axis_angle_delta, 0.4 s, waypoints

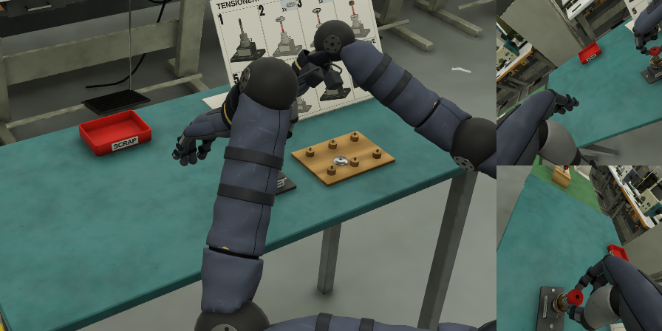R 700 0 115, -1 1 -100, 60 80 0, 11, tips 15 29 124, 15 64 125, 7 45 63, -10 43 56, -22 42 51. L 563 241 228, 0 0 -100, -100 0 0, 96, tips 15 12 123, 21 -106 124, 4 -106 125, -13 -107 122, -28 -104 102. Base. Camera -95 804 852, 60 -56 -58, -67 -74 3

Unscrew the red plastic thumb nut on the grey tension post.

right position: -0.1 0.0 0.0; rotation: -0.57 0.80 0.20 0.1; gripper: 1.7; thumb: 0.0 -0.4 0.0; index: -0.1 0.5 0.0; middle: 0.0 0.0 0.2; ring: 0.0 -0.1 0.1; little: 0.0 -0.1 0.1
left position: 0.0 0.0 0.0
base: 0.0 0.0 0.0
